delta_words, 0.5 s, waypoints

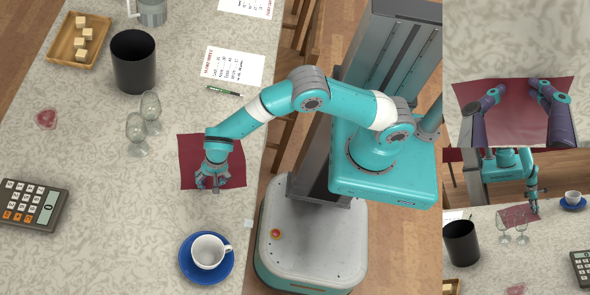R 75 1234 677, -1 100 0, -100 -1 -9, 34, tips 0 -23 122, 10 25 124, -10 25 124. Camera 1249, 7 84 54, 100 -8 0

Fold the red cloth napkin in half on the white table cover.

R up 8 tipaway 0 open 9t500492501i500504500m500504500
